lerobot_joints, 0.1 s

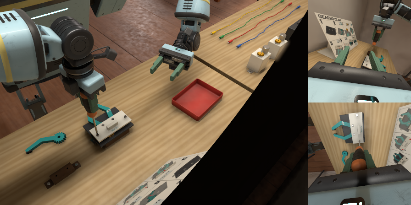R joints 134 12 -101 108 -74 78 -11, 389 10 203, -1 0 -100, 97 24 -1, 29. L joints -13 115 -11 123 -126 -56 12, 395 261 197, 42 -91 0, -91 -42 -1, 60. Torso joints 414. Base. Camera 838 -115 688, -53 42 -74, 60 80 2
{"right_j1.pos": 134.4, "right_j2.pos": 12.1, "right_j3.pos": -100.8, "right_j4.pos": 108.4, "right_j5.pos": -74.3, "right_j6.pos": 78.2, "right_j7.pos": -11.0, "right_grip.pos": 26, "left_j1.pos": -13.4, "left_j2.pos": 114.7, "left_j3.pos": -11.3, "left_j4.pos": 123.1, "left_j5.pos": -126.1, "left_j6.pos": -56.1, "left_j7.pos": 12.3, "left_grip.pos": 55, "t1.pos": 414.2, "forward.pos": 0.0, "left.pos": 0.0, "turn_left.pos": 0.0}

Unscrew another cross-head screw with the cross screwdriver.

{"right_j1.pos": 131.6, "right_j2.pos": 11.9, "right_j3.pos": -99.5, "right_j4.pos": 108.8, "right_j5.pos": -77.1, "right_j6.pos": 79.6, "right_j7.pos": -36.7, "right_grip.pos": 0, "left_j1.pos": -15.5, "left_j2.pos": 114.3, "left_j3.pos": -9.9, "left_j4.pos": 122.4, "left_j5.pos": -126.3, "left_j6.pos": -56.0, "left_j7.pos": 12.2, "left_grip.pos": 55, "t1.pos": 418.1, "forward.pos": 0.0, "left.pos": 0.0, "turn_left.pos": 0.0}
